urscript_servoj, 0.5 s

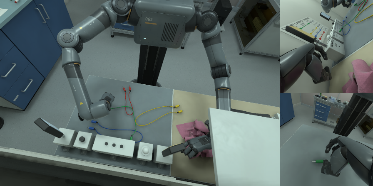R joints 60 58 -79 76 -81 102 51, 443 -279 43, -4 -31 -95, -96 28 -5, 11, tips 17 27 108, 26 65 109, 6 44 75, -13 40 67. L joints 29 39 -23 60 -67 50 73, 679 198 74, 50 -27 -82, -20 89 -41, 11, tips 17 -27 108, 26 -66 109, 6 -44 75, -13 -40 67. Torso joints 679. Base. Camera 782 -77 793, -51 1 -86, -10 99 7
servoj([1.0409, 1.0204, -1.3750, 1.3196, -1.4113, 1.7821, 0.8844]) # right
rq_move(225) # right
set_thumb([0.017, 0.027, 0.108]) # right
set_index([0.026, 0.065, 0.109]) # right
set_middle([0.006, 0.044, 0.075]) # right
set_ring([-0.013, 0.040, 0.067]) # right
servoj([0.4981, 0.6824, -0.3967, 1.0556, -1.1710, 0.8751, 1.2753]) # left
rq_move(226) # left
set_thumb([0.017, -0.027, 0.108]) # left
set_index([0.026, -0.066, 0.109]) # left
set_middle([0.006, -0.044, 0.075]) # left
set_ring([-0.013, -0.040, 0.067]) # left
set_torso([0.679])
set_base([0.000, 0.000, 0.0000])

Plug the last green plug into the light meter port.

servoj([1.0305, 0.9973, -1.3927, 1.2898, -1.4439, 1.7662, 0.8337]) # right
rq_move(224) # right
set_middle([0.006, 0.044, 0.074]) # right
set_ring([-0.013, 0.041, 0.066]) # right
servoj([0.4977, 0.6826, -0.3968, 1.0561, -1.1719, 0.8744, 1.2746]) # left
rq_move(227) # left
set_thumb([0.017, -0.027, 0.107]) # left
set_index([0.026, -0.065, 0.109]) # left
set_middle([0.006, -0.044, 0.074]) # left
set_base([0.000, 0.000, 0.0003])
